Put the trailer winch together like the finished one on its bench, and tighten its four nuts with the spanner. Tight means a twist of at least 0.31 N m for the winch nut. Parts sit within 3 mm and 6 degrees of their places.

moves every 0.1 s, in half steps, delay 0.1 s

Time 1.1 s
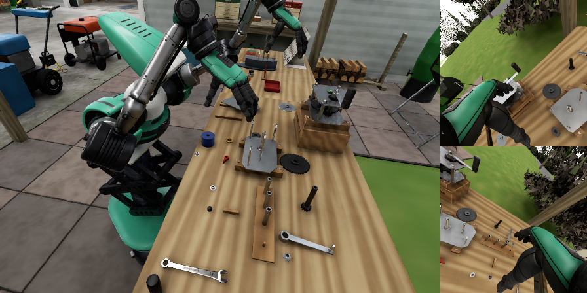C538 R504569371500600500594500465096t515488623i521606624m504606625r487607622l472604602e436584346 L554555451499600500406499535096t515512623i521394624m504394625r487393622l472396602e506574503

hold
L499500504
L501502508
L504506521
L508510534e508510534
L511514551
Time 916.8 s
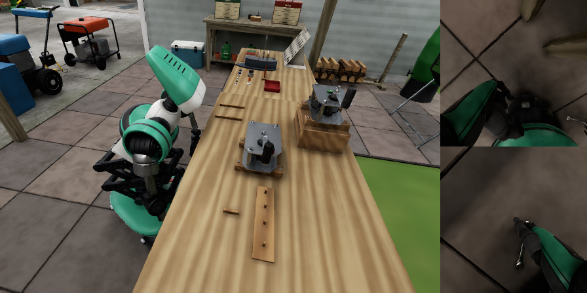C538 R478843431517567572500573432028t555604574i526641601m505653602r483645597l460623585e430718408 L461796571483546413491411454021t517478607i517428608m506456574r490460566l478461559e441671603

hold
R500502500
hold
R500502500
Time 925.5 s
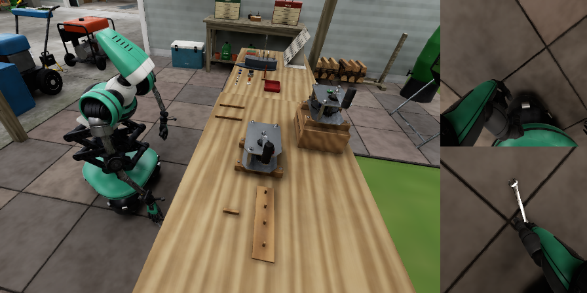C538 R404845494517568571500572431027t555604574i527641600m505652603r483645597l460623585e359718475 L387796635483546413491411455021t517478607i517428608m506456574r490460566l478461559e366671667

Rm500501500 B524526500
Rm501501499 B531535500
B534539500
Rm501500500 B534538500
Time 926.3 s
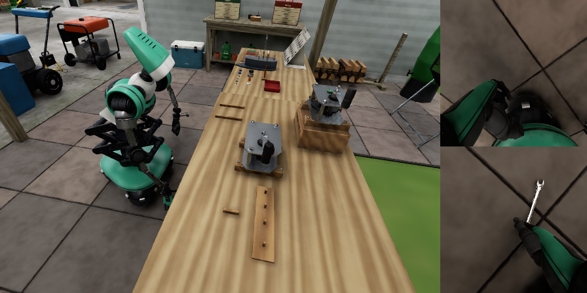C538 R429845514517568572500573431028t555604574i527641600m505653603r483645597l460623585e384718494 L412797654483546413492411455021t517478607i517428608m506456574r490460566l478461559e392671687

hold
Rm500502496
hold
Rm500503495
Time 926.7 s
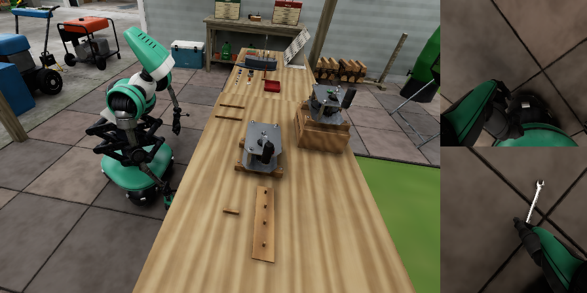C538 R429845514517568572500573431027t555604574i527641600m505652604r483645597l460623585e385718494 L412796654483546413491411454021t517478607i517428608m506456574r490460566l478461559e392671687

Rm500503495
Rm500503494
Rm500504493
Rm500505491
Rm500506490
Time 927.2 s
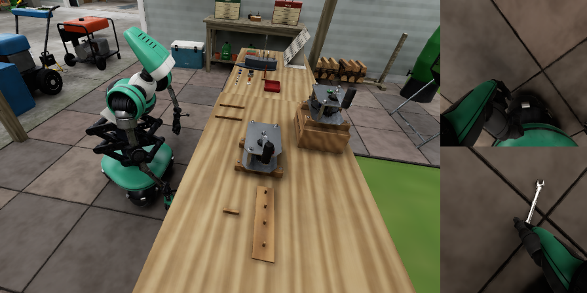C538 R429845514517567572500573432028t555604574i527641600m504653603r483645597l460623585e384718494 L412796654483546413491411454021t517478607i517428608m506456574r490460566l478461559e392671687

Rm500505491
Rm500503492
Rm500501497
Rm500499500
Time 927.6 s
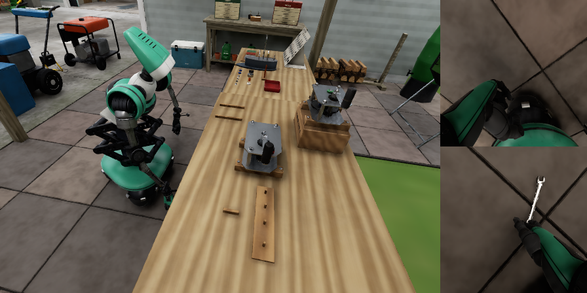C538 R429845514517567572500573432031t555604574i527641600m504659591r483645597l460623585e384718494 L412796654483546413491411454021t517478607i517428608m506456574r490460566l478461559e392671687

Rm500497506
Rm500496508 B502501500
B508504500
Rm500497505 B518508500
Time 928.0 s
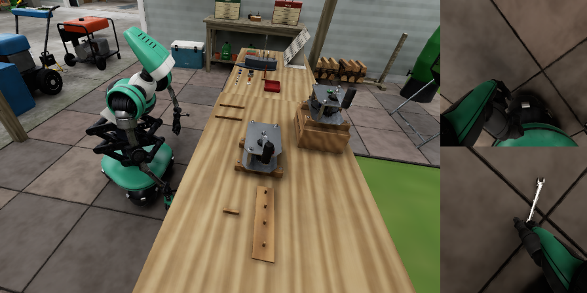C538 R430845514517568572501573431030t555604574i527641600m504656598r483645597l460623585e386718494 L414796655483547413491411454021t517478607i517428608m506456574r490460566l478461559e394671687

Rm500498504 B526512500
Rm500498504 B530514500
Rm501497505 B528514500
Rm502496505 B522510500
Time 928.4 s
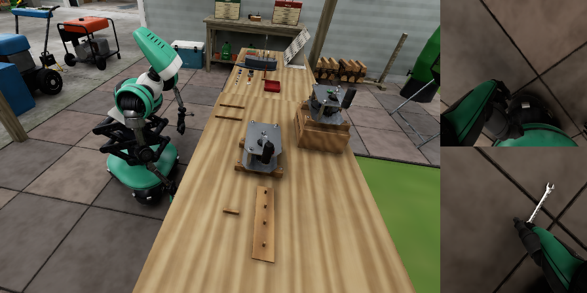C538 R442845517517568571500572431029t555604574i527641600m503654601r483645597l460623585e398718498 L426796658483546413491411454021t517478607i517428608m506456574r490460566l478461559e406671690

Rm502495505 B511505500
Rm502495505
Rm501497503
Rm501500500
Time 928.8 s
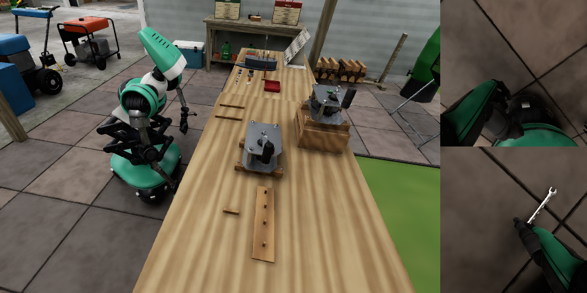C538 R445845517517568571500572431027t555604574i527641600m505650606r483645597l460623585e401718498 L429796658483546413491411454021t517478607i517428608m506456574r490460566l478461559e409671691

Ri500500499m500501499
hold
Ri500500499m500501499
Ri500504495
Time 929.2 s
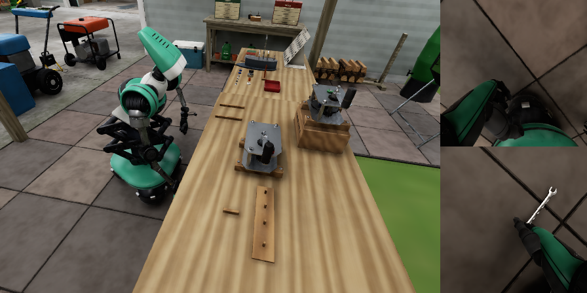C538 R445845518517568572500573431026t555604574i526639602m505651605r483645597l460623585e401718498 L429796658483546413491411454021t517478607i517428608m506456574r490460566l478461559e409671691

Rm500501498
hold
Rm499502497
hold
